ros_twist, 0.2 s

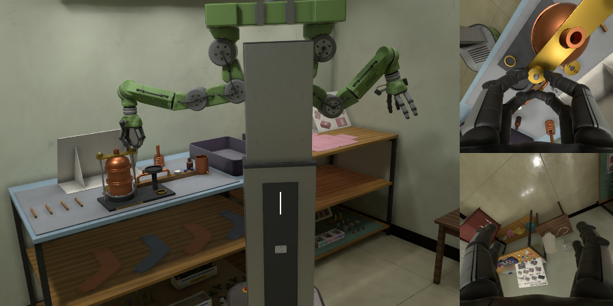R 104 -568 1134, 3 -34 -94, 100 8 0, 126, tips 18 -74 147, 18 74 147, -18 74 147, -18 -74 147. L 127 617 1017, 0 0 -100, 28 96 0, 19, tips 19 17 146, 18 -19 146, -18 -6 142, -18 4 142. Base. Camera -1645 190 1454, 96 0 -26, -1 -100 -4

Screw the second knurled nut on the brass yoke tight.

right_twist: {linear: {x: 0.000, y: 0.000, z: 0.000}, angular: {x: 0.00, y: 0.00, z: 0.00}}
right_gripper: {position: 0.126}
right_thumb: {thumb_x: 0.000, thumb_y: 0.000, thumb_z: 0.000}
right_index: {index_x: 0.000, index_y: 0.000, index_z: 0.000}
right_middle: {middle_x: 0.000, middle_y: 0.000, middle_z: 0.000}
right_ring: {ring_x: 0.000, ring_y: 0.000, ring_z: 0.000}
left_twist: {linear: {x: -0.002, y: -0.010, z: 0.000}, angular: {x: 0.00, y: 0.00, z: -0.61}}
left_gripper: {position: 0.005}
left_thumb: {thumb_x: 0.000, thumb_y: 0.000, thumb_z: 0.000}
left_index: {index_x: 0.000, index_y: 0.000, index_z: 0.000}
left_middle: {middle_x: 0.000, middle_y: 0.000, middle_z: 0.000}
left_ring: {ring_x: 0.000, ring_y: 0.000, ring_z: 0.000}
cmd_vel: {linear: {x: 0.000, y: 0.000}, angular: {z: 0.00}}
